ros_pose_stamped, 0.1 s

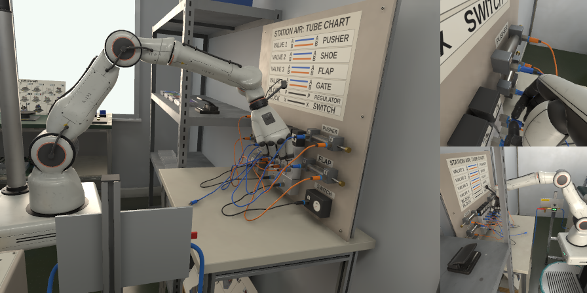R 770 -185 1034, 49 17 -86, -19 -94 -29, 0, tips 23 53 154, 26 80 156, 9 62 99, -14 58 86, -31 57 77. Base. Camera 73 -988 1311, 46 85 -24, 88 -46 8
pose: {position: {x: 0.7698, y: -0.1848, z: 1.0341}, orientation: {x: -0.955, y: 0.130, z: -0.240, w: 0.119}}
gripper: {position: 0.0000}
thumb: {thumb_x: 0.0234, thumb_y: 0.0534, thumb_z: 0.1537}
index: {index_x: 0.0258, index_y: 0.0805, index_z: 0.1563}
middle: {middle_x: 0.0094, middle_y: 0.0616, middle_z: 0.0985}
ring: {ring_x: -0.0141, ring_y: 0.0578, ring_z: 0.0859}
little: {little_x: -0.0308, little_y: 0.0573, little_z: 0.0769}
base: {forward: 0.0000, left: 0.0000, turn_left: 0.000}

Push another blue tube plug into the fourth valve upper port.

pose: {position: {x: 0.7699, y: -0.1852, z: 1.0335}, orientation: {x: -0.955, y: 0.128, z: -0.237, w: 0.120}}
gripper: {position: 0.0056}
thumb: {thumb_x: 0.0240, thumb_y: 0.0476, thumb_z: 0.1548}
index: {index_x: 0.0247, index_y: 0.0861, index_z: 0.1565}
middle: {middle_x: 0.0084, middle_y: 0.0621, middle_z: 0.1035}
ring: {ring_x: -0.0141, ring_y: 0.0581, ring_z: 0.0891}
little: {little_x: -0.0304, little_y: 0.0569, little_z: 0.0804}
base: {forward: 0.0001, left: 0.0000, turn_left: 0.000}
